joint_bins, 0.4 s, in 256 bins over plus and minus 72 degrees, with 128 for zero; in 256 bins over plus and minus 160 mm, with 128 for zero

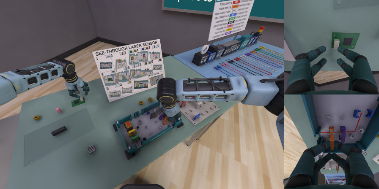R joints 95 34 -105 114 76 -91 51, 438 -141 73, 18 -27 -95, 87 50 2, 2, tips 19 -8 131, 19 11 131, -19 6 130, -19 -5 130. L joints 94 45 -113 64 92 -66 -41, 614 380 45, 18 10 -98, -49 87 0, 28, tips 18 22 131, 19 -22 131, -19 -21 131, -19 22 131. Torso joints 699. Base. Head 0 47. Camera 134 1 548, 68 0 -73, 0 -100 0

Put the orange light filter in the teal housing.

128 128 128 129 127 128 128 0 128 128 128 128 128 128 128 128 128 128 128 128 128 128 128 128 128 128 128 63 128 128 128 128 128 128 128 128 128 128 128 128 128 128 128 128 128 128
